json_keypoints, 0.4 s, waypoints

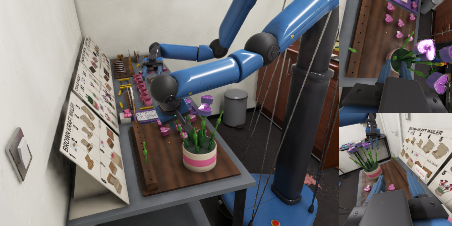R 594 -235 253, 42 86 -29, 90 -44 0, 57. L 626 141 217, -34 -48 -81, -94 16 30, 26. Base. Camera 899 829 660, -30 -83 -48, -93 37 -6
{"right": {"points": [543.0, -338.2, 287.9, 559.1, -218.1, 253.1, 628.1, -252.1, 252.9]}, "left": {"points": [666.6, 198.6, 314.4, 604.6, 144.9, 223.9, 647.7, 137.4, 210.3]}, "base": [0.0, 0.0, 0.000]}

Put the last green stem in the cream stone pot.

{"left": {"points": [688.0, 215.9, 314.7, 642.1, 165.7, 213.2, 686.4, 168.7, 202.0]}, "base": [-0.1, 0.0, 0.000]}
